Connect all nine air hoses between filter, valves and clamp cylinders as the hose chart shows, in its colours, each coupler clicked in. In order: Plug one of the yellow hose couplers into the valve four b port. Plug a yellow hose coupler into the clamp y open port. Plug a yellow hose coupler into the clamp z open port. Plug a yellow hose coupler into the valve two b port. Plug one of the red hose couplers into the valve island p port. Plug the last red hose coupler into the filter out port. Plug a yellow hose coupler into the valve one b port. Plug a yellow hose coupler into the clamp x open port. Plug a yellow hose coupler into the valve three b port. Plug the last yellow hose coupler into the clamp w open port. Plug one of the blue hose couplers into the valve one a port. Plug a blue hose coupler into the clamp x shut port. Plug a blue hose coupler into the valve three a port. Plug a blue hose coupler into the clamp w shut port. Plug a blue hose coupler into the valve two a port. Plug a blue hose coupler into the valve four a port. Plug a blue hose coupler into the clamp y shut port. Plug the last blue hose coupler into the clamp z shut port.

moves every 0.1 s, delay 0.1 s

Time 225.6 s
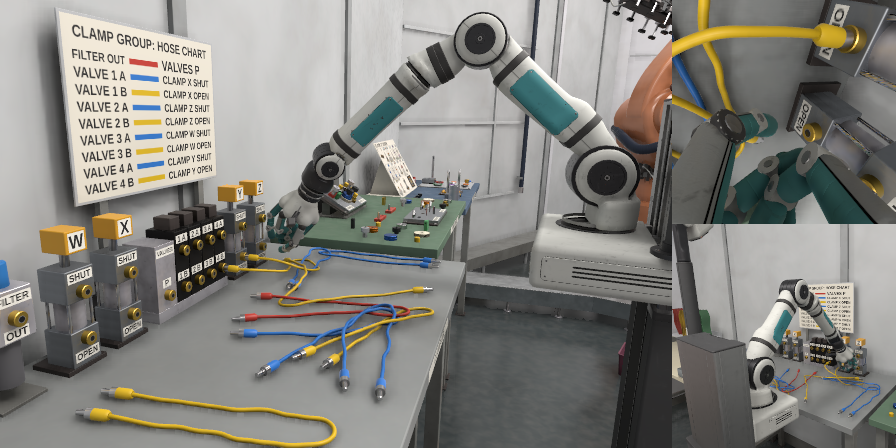C512 R464579562452583530466452581029t500474648i480507593m516521646r491513647l512504624e571464520

Rt500503497
Rt500502498
Rt500499500
Rt500498501
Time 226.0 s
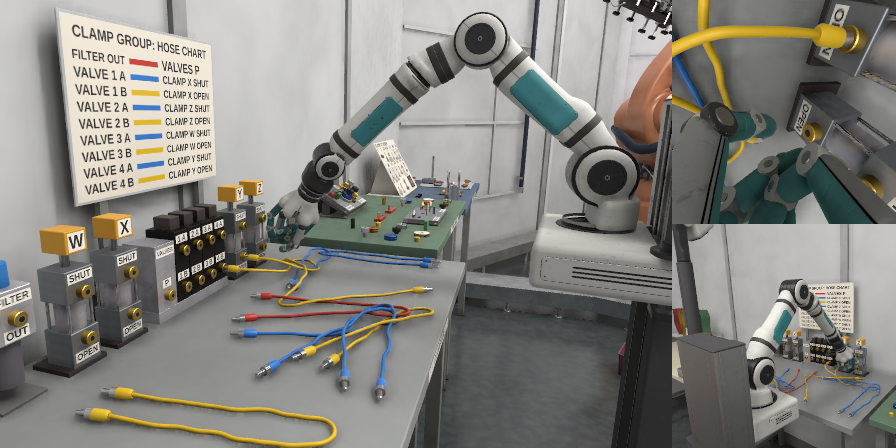C512 R464579562452583530466452581028t500476645i480507593m516521646r491513647l512504624e571464520

hold
Rt500499501
hold
R503497499
R507495498
R511494496
R513493495
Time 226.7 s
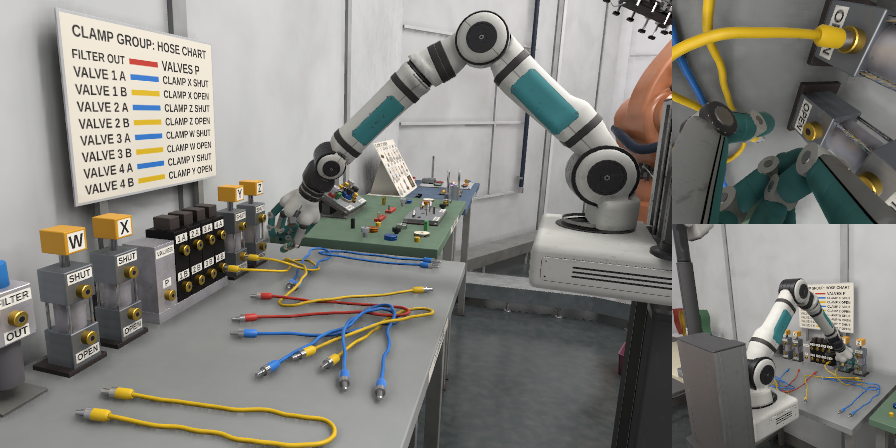C512 R466578561452583530466452581030t500474647i480507593m516521646r491513647l512504624e573462519

R514491494
R517489494
R521486493
R525484492
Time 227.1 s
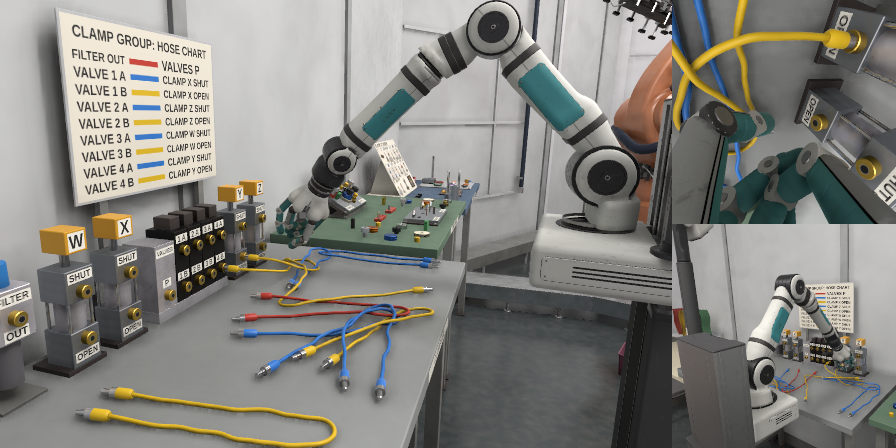C512 R473574558452583530466451581030t500474647i480507593m516521646r491513647l512504624e580456517

R526482492
R526483492
R521486493
R515490495
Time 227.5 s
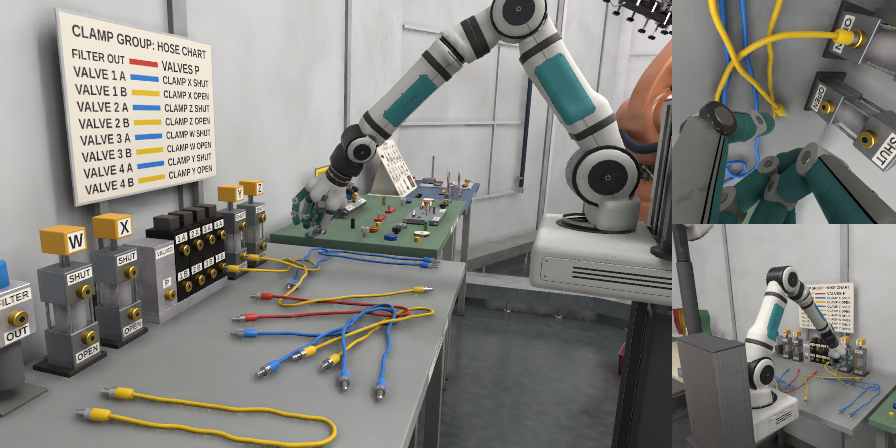C512 R482567555452582530466451581030t500474647i480507593m516521646r491513647l512504624e588451514

R508495498
hold
hold
hold
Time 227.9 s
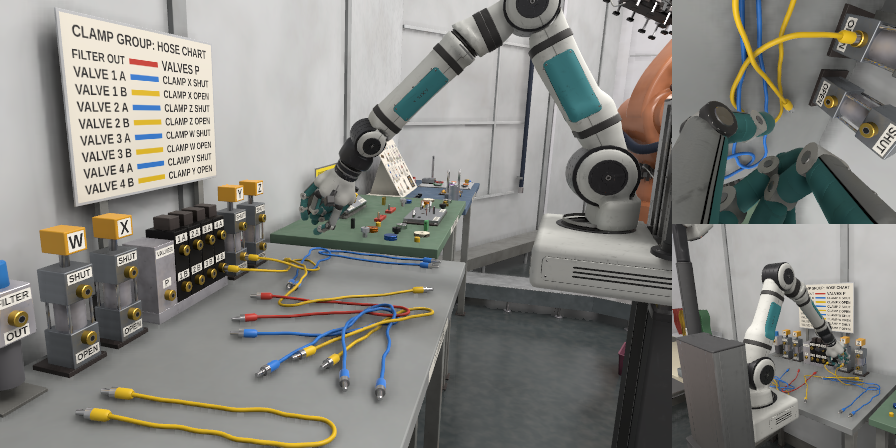C512 R486565554452583530466452581030t500474647i480507593m516521646r491513647l512504624e592449513

hold
hold
R500498501
R499498501500501501500
R498498501500501502500
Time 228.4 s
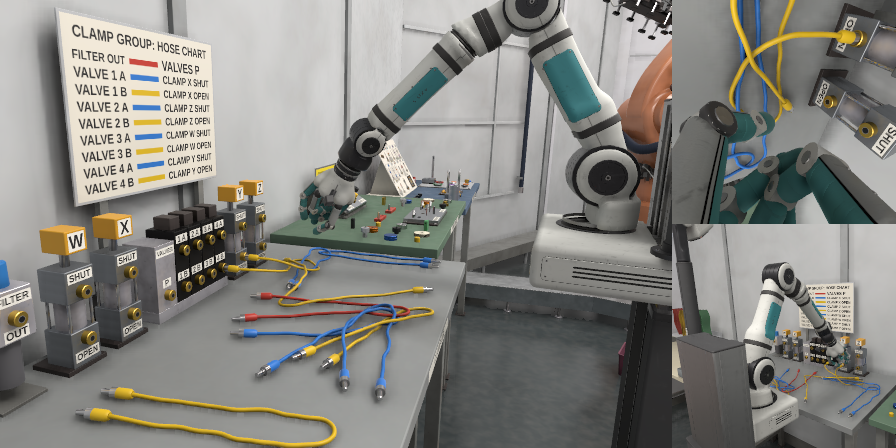C512 R485565554452582530467451581030t500474647i480507593m516521646r491513647l512504624e592449513

R497497501500501502500
R496496502499502503500
R496496502499502504500
R495496502499502504500
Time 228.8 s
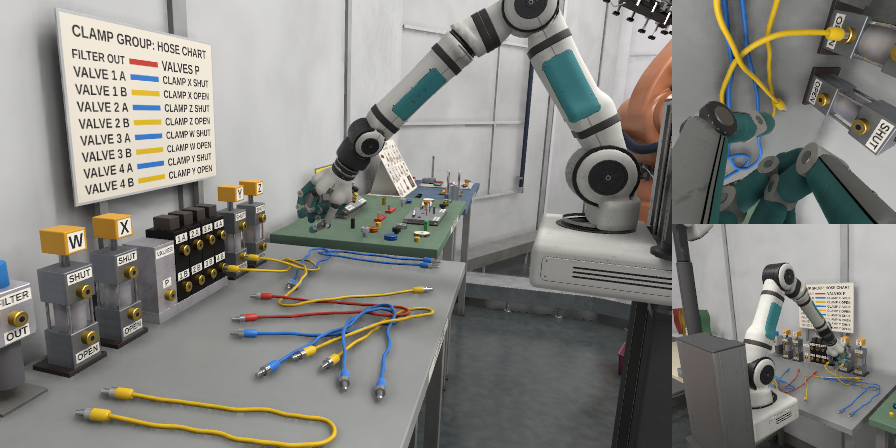C512 R483564554449581530471451582030t500474647i480507593m516521646r491513647l512504624e591449513

R493495502499502504500
R492495502499502505500
R491494501498502505500
R490493501498502506500
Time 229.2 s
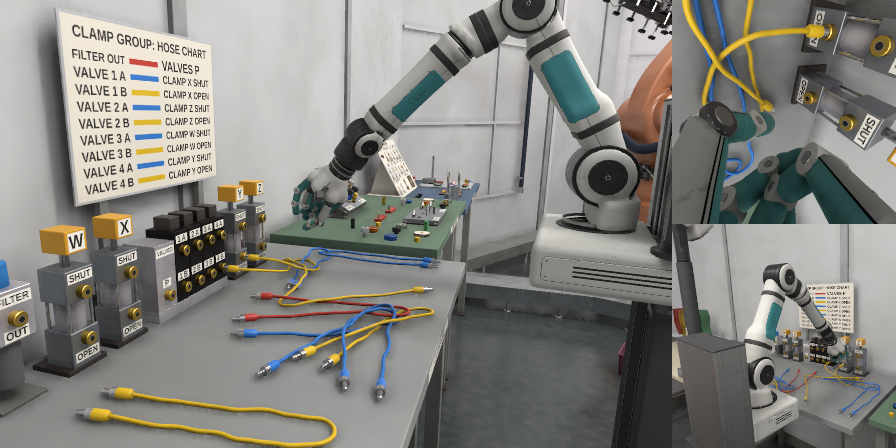C512 R479562555445578530477451584030t500474647i480507593m516521646r491513647l512504624e590450513

R490493500498502506500
R490494499497502506500
R488493499496502507500
R488493498496502507500
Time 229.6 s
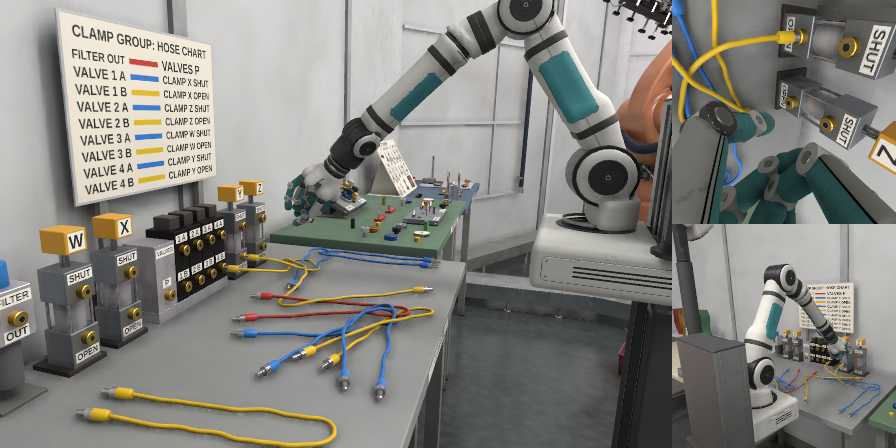C512 R473559554439573529485453587030t500474647i480507593m516521646r491513647l512504624e589450514

R488493497495502507500
R488493496494502506500
R488493495494502506500
R488494494494501506500
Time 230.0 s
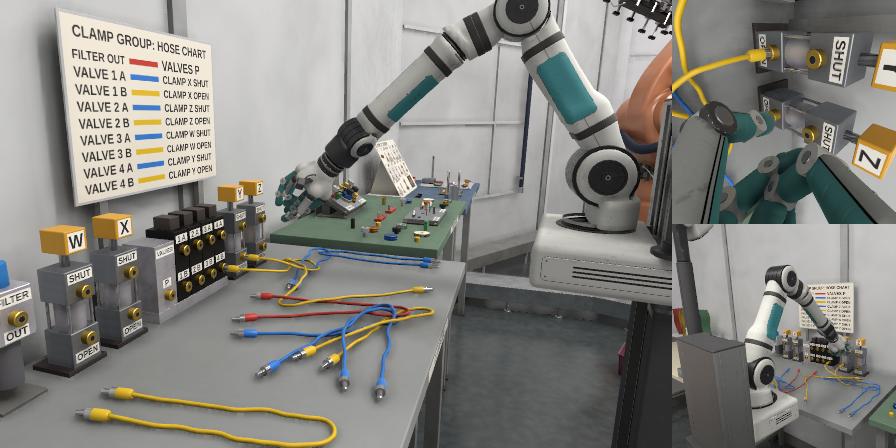C512 R467557552433570525491459591030t500474647i480507593m516521646r491513647l512504624e588451514

R489495493493501506500
R490496492492501506500
R490496491491500505500
R491497490490500504500
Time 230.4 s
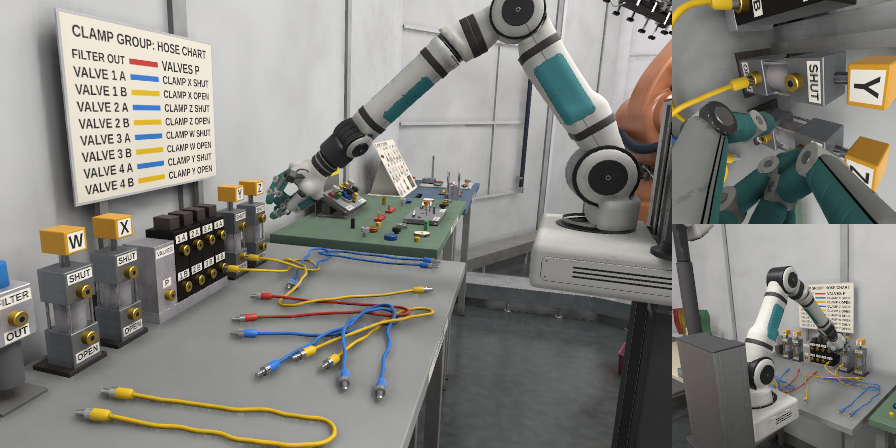C512 R462555548428567518496469595030t500474647i480507593m516521646r491513647l512504624e586452514

R492498490490500502500
R494499490490500500500
R495501489489501499500
R496502489489502499500
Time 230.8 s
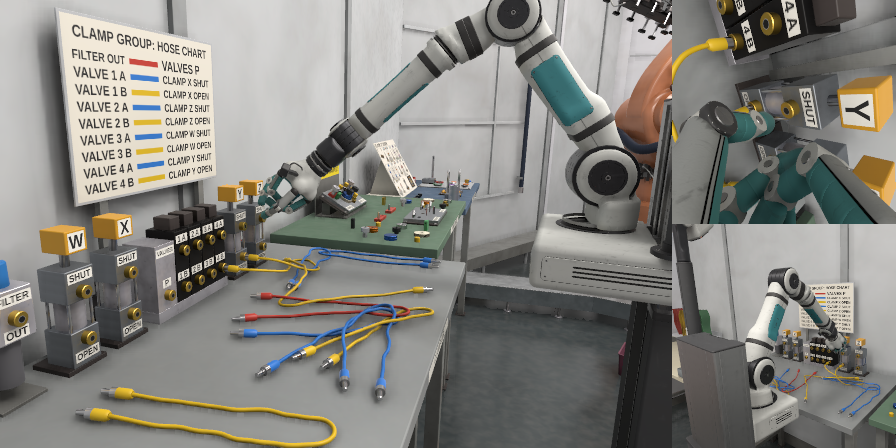C512 R458555543427567509497484599030t500474647i480507593m516521646r491513647l512504624e584453515

R498503489489502498500
R500504490489501497500
R501505491489502496500
R503507492490503495500
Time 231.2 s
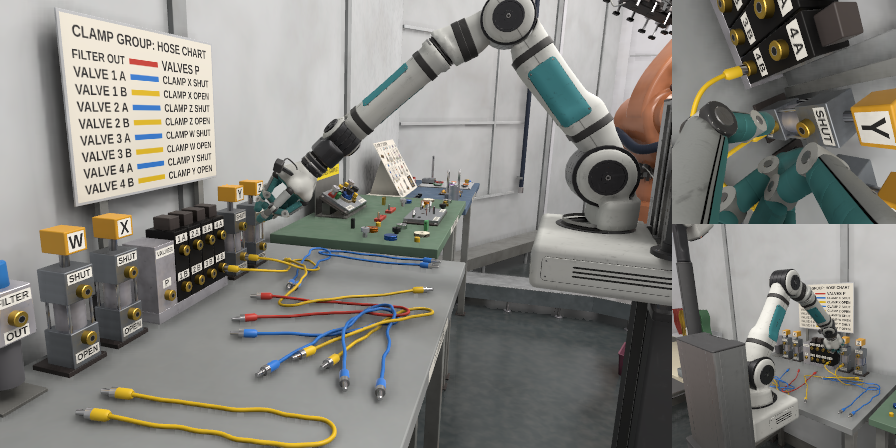C512 R457558538430571499500501600030t500474647i480507593m516521646r491513647l512504624e582455516

R504507493491503494500
R505508494491504494500
R507509496492505493500
R508509498493506492500
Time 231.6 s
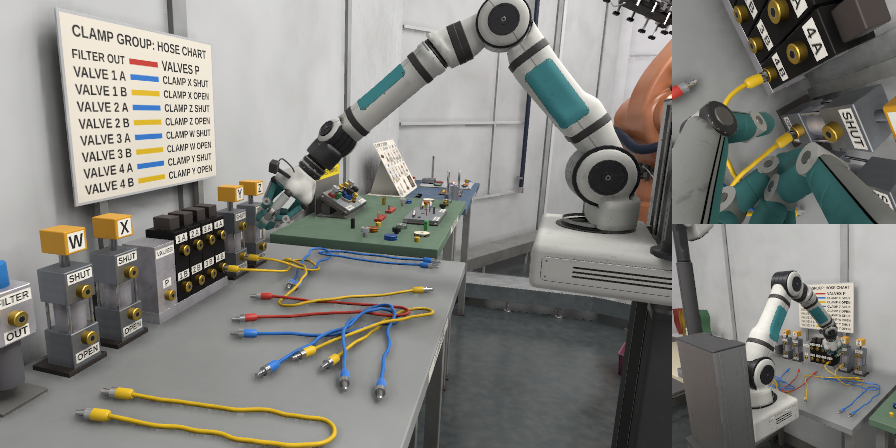C512 R459562535437577494507514599030t500474647i480507593m516521646r491513647l512504624e580456516

R509509500493506491500
R510510501494507490500
R510510503496508490500
R510509505497508491500
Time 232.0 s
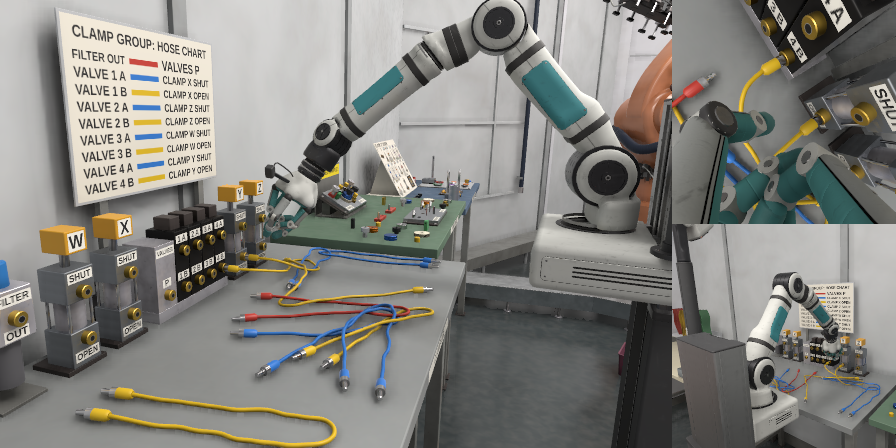C512 R463567535448585493520520596030t500474647i480507593m516521646r491513647l512504624e578458517

R511508507498509491500
R512507509499510491500
R511507509499510491500
R511507511500511492500
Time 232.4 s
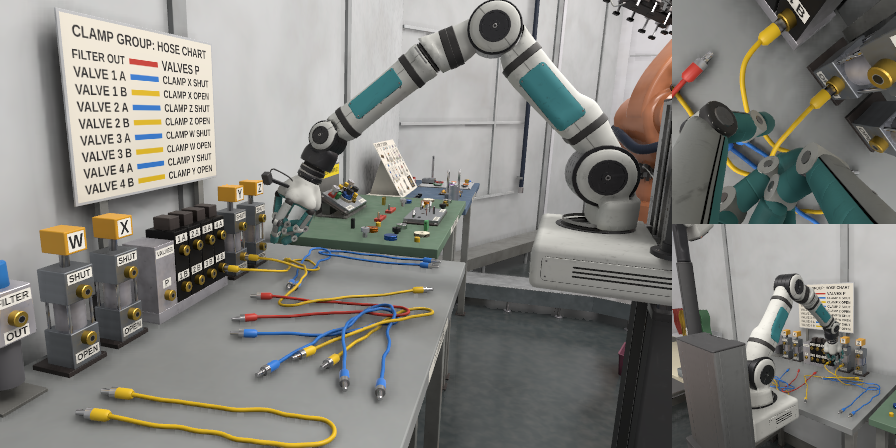C512 R468571539459591497536519591030t500474647i480507593m516521646r491513647l512504624e576459517

R511506513502511492500
R510504513503511493500
R510503514503511494500
R509502514503511494500
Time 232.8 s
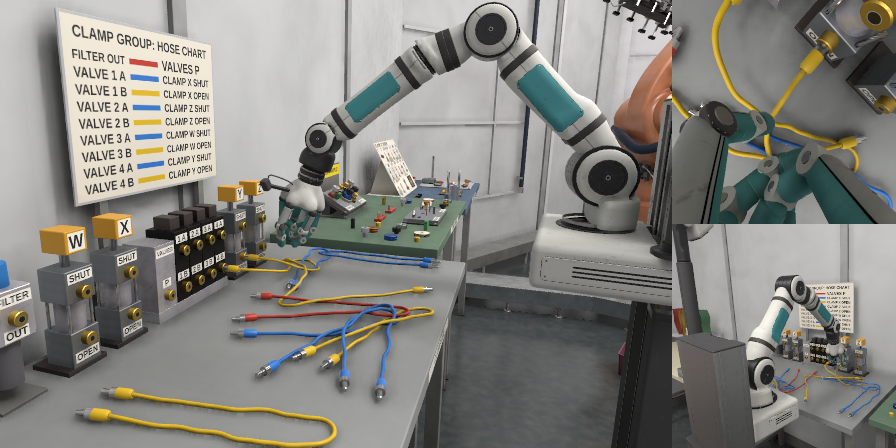C512 R472574545469595506552511584030t500474647i480507593m516521646r491513647l512504624e575460517

R509501515504510495500
R508501515504510496500
R508500515504510496500
R507499514505510497500
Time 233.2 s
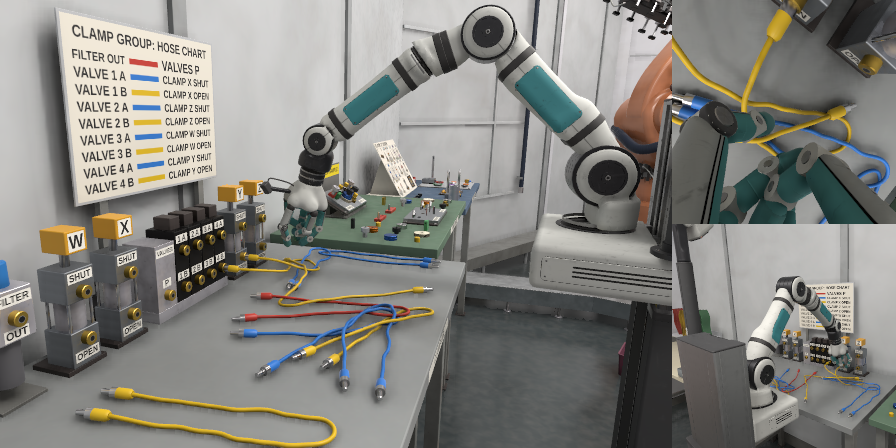C512 R476575551478596516565503576030t500474647i480507593m516521646r491513647l512504624e574462518

R506499513505509498500
R505498512505508498500
R505498513505508499500
R505498512504507499500
